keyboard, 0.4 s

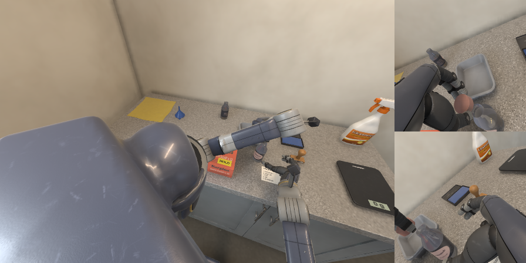R 323 508 355, -22 42 88, 97 0 24, 80, tips 15 0 124, 24 94 126, 7 94 125, -10 41 66, -22 39 60. L 288 458 447, 10 99 10, 4 10 -99, 26, tips 15 -25 124, 24 -65 126, 5 -66 126, -10 -43 55, -22 -42 50. Camera 610, 0 69 72, 100 0 0

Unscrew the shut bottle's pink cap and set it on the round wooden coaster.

L> a71 f10 w44 i10 q13 l10 x15 index 0 -1 0 middle 0 -1 0
